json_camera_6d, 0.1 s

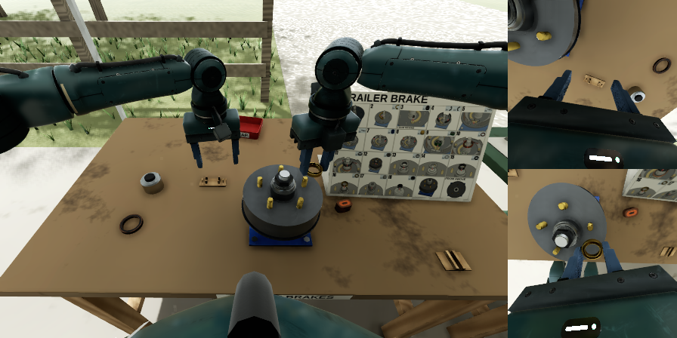R 128 -5 479, 0 72 69, 97 -18 18, 36. L -86 -22 539, 0 72 70, -99 11 -12, 74. Base. Head 0 44. Camera 1338, 0 -72 -70
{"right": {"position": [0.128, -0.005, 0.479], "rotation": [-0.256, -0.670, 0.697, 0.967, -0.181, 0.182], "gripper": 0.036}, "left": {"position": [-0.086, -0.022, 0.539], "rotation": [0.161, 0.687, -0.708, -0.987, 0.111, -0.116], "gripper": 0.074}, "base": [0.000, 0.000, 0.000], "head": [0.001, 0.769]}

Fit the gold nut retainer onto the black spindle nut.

{"right": {"position": [0.085, -0.010, 0.480], "rotation": [-0.257, -0.673, 0.694, 0.966, -0.177, 0.186], "gripper": 0.025}, "left": {"position": [-0.114, -0.022, 0.553], "rotation": [0.313, 0.662, -0.682, -0.950, 0.217, -0.225], "gripper": 0.074}, "base": [0.000, 0.000, 0.000], "head": [0.001, 0.769]}
